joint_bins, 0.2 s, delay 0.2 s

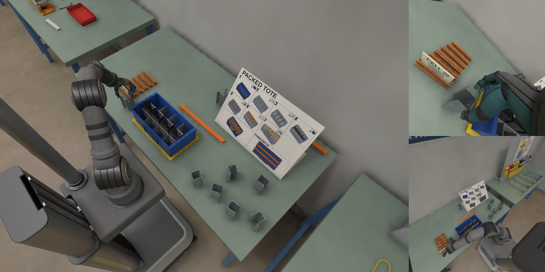R joints -58 30 9 95 -41 53 96, 322 400 114, -14 1 -99, 99 -10 -14, 51, tips 13 7 105, 18 71 105, 4 71 105. Torso joints 585. Base. Camera 61 -450 1031, 36 39 -85, 74 -67 0

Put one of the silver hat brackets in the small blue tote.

128 129 128 128 127 127 129 161 128 128 128 128 128 128 128 128 128 128 128 128 128
